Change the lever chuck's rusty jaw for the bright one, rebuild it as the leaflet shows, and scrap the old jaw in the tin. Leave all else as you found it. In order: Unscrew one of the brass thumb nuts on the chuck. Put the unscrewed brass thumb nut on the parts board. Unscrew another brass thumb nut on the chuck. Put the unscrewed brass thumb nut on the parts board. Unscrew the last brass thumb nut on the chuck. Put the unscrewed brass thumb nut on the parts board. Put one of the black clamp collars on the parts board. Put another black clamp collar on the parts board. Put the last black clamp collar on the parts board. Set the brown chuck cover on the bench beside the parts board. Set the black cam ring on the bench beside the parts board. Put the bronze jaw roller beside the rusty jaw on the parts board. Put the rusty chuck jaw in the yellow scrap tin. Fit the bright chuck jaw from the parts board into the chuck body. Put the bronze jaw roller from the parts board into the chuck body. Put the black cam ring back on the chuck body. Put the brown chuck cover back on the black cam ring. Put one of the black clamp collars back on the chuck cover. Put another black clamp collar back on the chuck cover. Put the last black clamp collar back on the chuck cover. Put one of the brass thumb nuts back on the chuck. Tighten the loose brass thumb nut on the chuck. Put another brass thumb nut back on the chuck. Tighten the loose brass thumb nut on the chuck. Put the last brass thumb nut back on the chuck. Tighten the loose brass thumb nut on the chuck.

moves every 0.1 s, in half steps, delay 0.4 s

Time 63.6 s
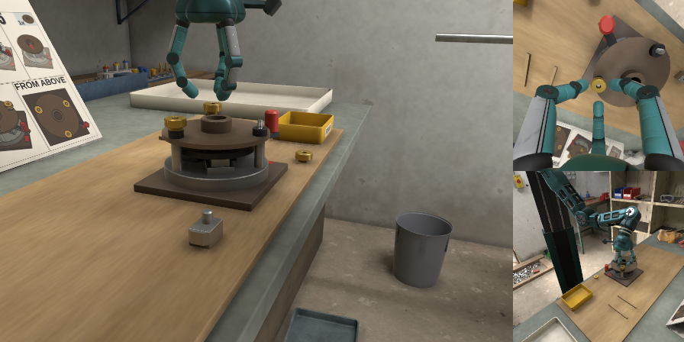C520 R484525412500600500465500406038t500473653i524514653m476514653e543474393

hold
hold
hold
hold
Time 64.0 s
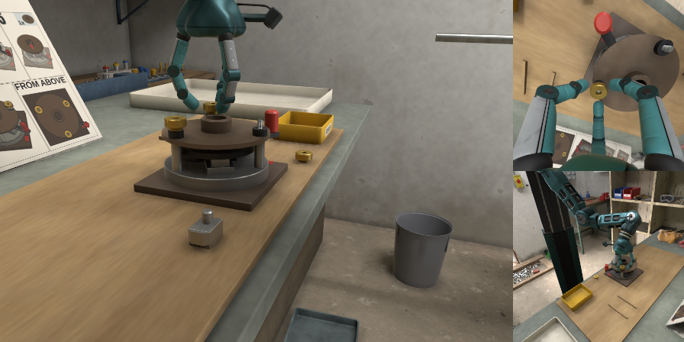C520 R484531412500600500459500409038t500473653i524514653m476514653e542474393

hold
R497500500
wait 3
Rt500506500i495497500m505497500
hold
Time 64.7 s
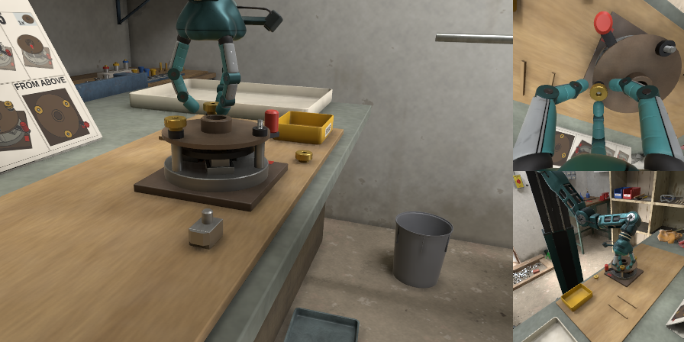C520 R484531412500600500459500409038t500473653i524514653m476514653e542473393

Rt500506500i495497500m505497500
Rt500506500i495497500m505497500
Rt500501500i495497500m505497500
Rt500500499i499500499m505497499
R500500500t500505498i495497498m504498498
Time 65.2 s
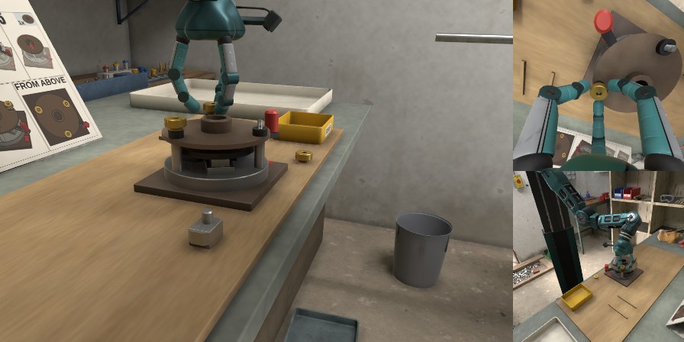C520 R484531412500600500459500409029t500478653i520511653m480512653e542473393

Rt500511496i489494495m509494495
Rt500513495i486492493m512493493
hold
hold
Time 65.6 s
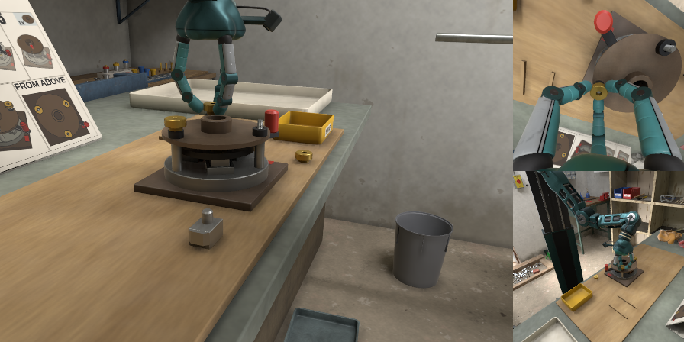C520 R484531412500600500459500409024t500479653i519511653m483510653e542473393

R500498500500472500500
R503498500500442500500
R503498500500418500500
R503498500500408500500
R503498500499402502500t500513494i485491492m513492493
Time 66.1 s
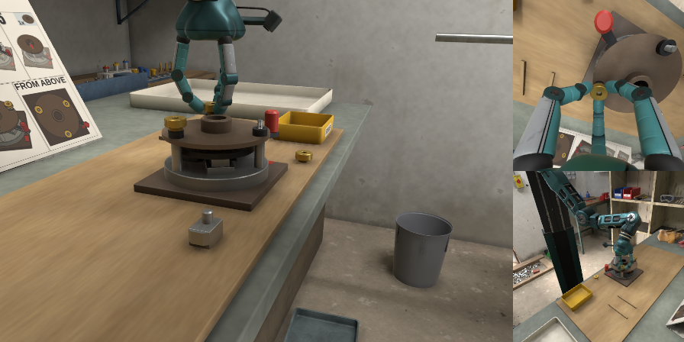C520 R484531412500600500464500407022t500481653i518510653m484509652e543474393

R503500500499400502500t500514494i484490491m515491492
R503500500500400503500t500515493i482489490m516490491
R503498500500400503500i483489490
R502498501499400502500i483489490
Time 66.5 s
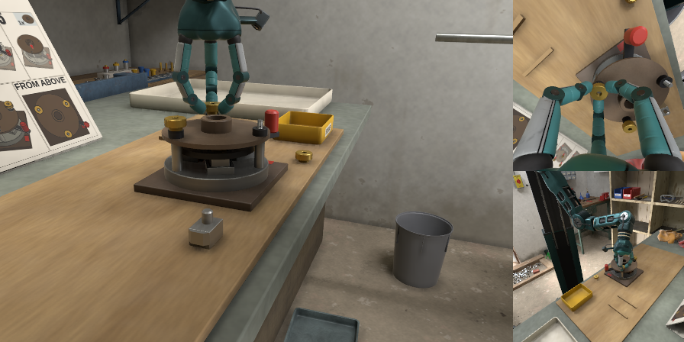C520 R484531412501600500526499403022t500481653i518510653m484509652e553481393

R502498501500408500500i483489490
R500498503499440502500
R500498503499474502500
hold
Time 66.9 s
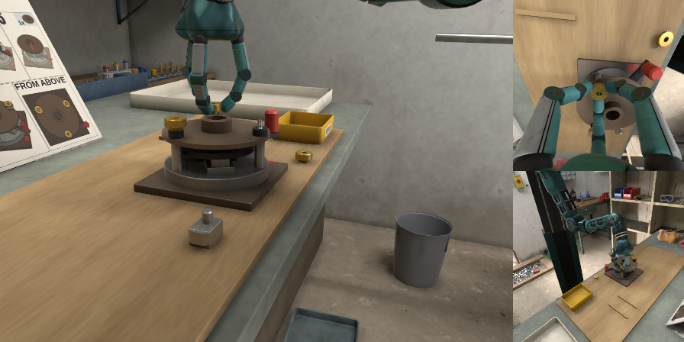C520 R484531412501600500587499450022t500481653i517510653m484509652e562485395

hold
R500498503500504500500t500511495i487492493m512493493
R500498503500512500500t500504499i495497498m504497498
R502498501500534500500t500499500i501500500m499500500
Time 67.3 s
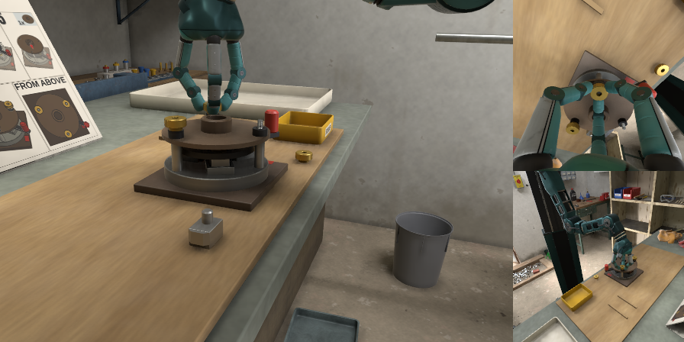C520 R484531412500600500594500467022t500481653i517510653m484509652e564485396

R502498501500556500500t500499500i501501500
R500500500500578500500t500498500i502501500m499500500
R500500500500592500500t500498500i502501500m499501500
R500500500500598500500t500495499i505503500m496502499
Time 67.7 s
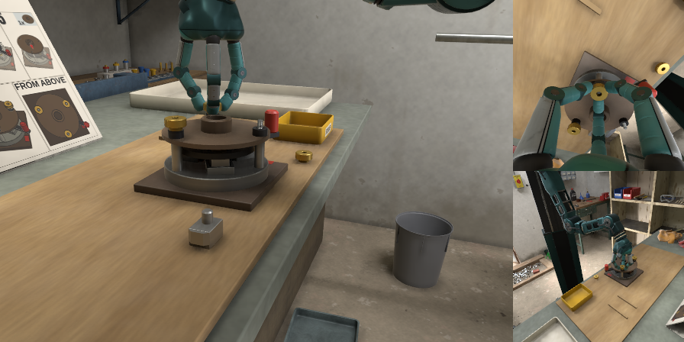C520 R484530412500600500591500458024t500480653i518510653m482510653e564485396

R497498500500598500500i504502499m495503499
R497498500500596497500i502501500m497502500
R498498499500596497500t500499500
R500500500501598498500
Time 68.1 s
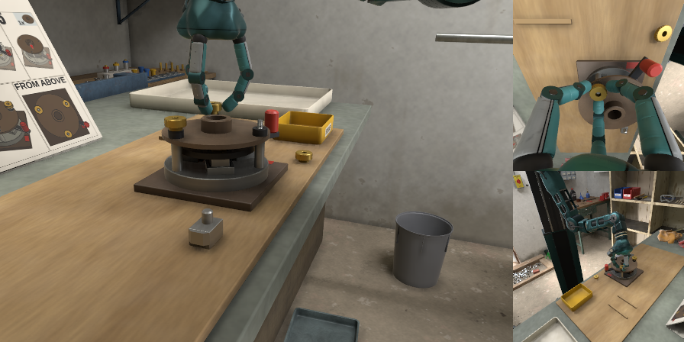C520 R484530412499600500550500414030t500477653i520512653m480511653e558483393

R496500502500592500500
R484498511500560500500
R474498518500516500500
R478500509500458500500
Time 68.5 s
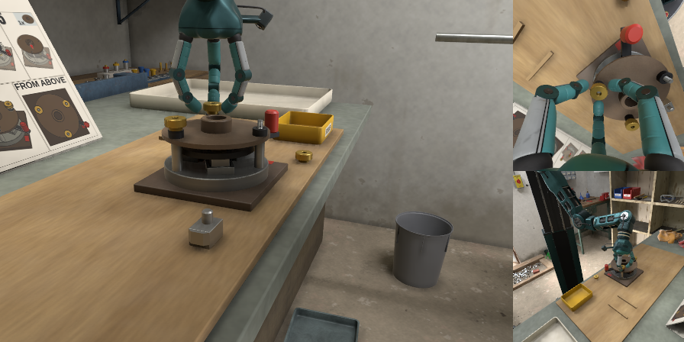C520 R484530412500600500484500401036t500474652i523513653m477513653e547477393

R488500499500410500500i496498498
R498500493500386500500i493496497
R501500496502380501500i491495497
R498500499500380503500i491495497
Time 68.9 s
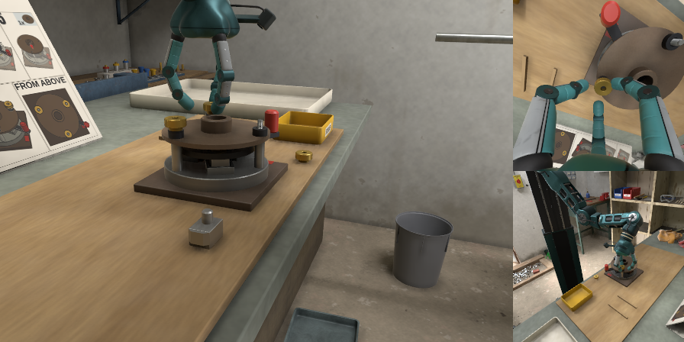C520 R481530414500600500469500405041t500474652i529517654m477513653e541472394

R496500499500378503500i490494497
R492500497499380504500i489494497
R492498494499394504500i489493496
R507498500501462506500i488493496
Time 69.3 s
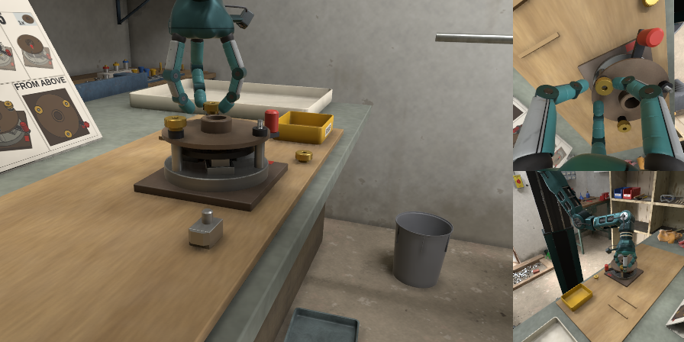C520 R481530412502600499546499411040t500474652i528516654m477513653e553480393

R523498510502538504500i488493496
R521498506500592503500
R507498498500614500500
R498498496502624501500i498499499
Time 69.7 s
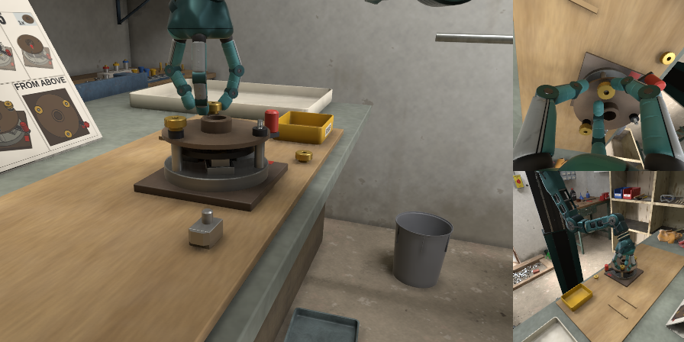C520 R482530412501600500587499450035t500474652i522513652m477513653e561484396

R496498499503626500500i499500500
R496500499503628500500i501500500
R495500504501618498500i502501501
R483498512501576498500i502501501
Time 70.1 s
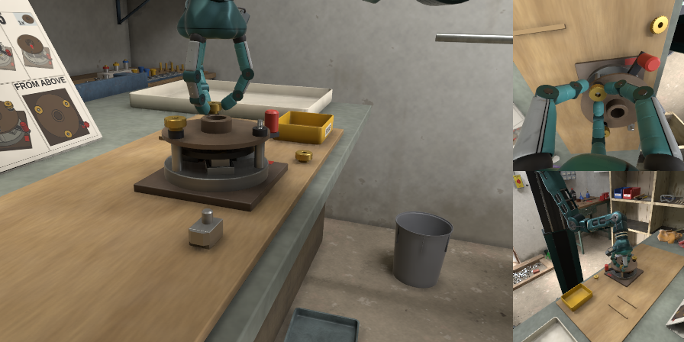C520 R484530412500600499536499407031t500474652i517510650m477513653e555482393

R474496518500524500500i502501501
R477496510500460500500i501500500
R487498498499412502500i496498499
R495500494500386503500i493496498
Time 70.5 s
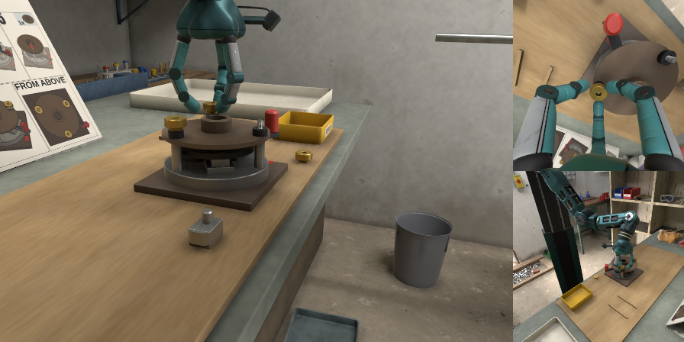C520 R483530413500600500461500408035t500474652i521512652m477513653e542473394

R501500496502380501500i491495497
R500500497502380501500i490494497
R496500499500380503500i489494497
R492498497499380504500i489494497
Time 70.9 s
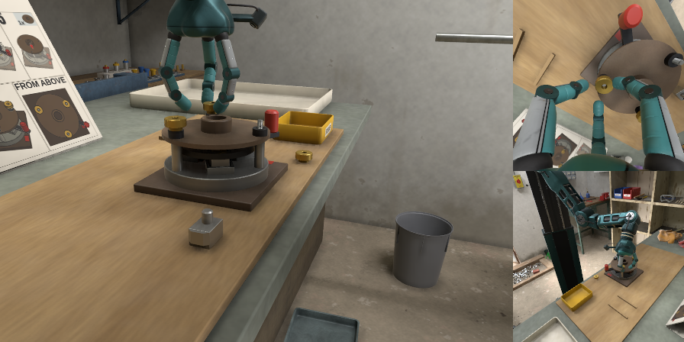C520 R480530412501600499517499401040t500474652i528516654m477513653e547477393

R491498496499392504500i489493496
R506500502501460506500i488493496
R523500510502538504500
R522500504500594503500i490494496
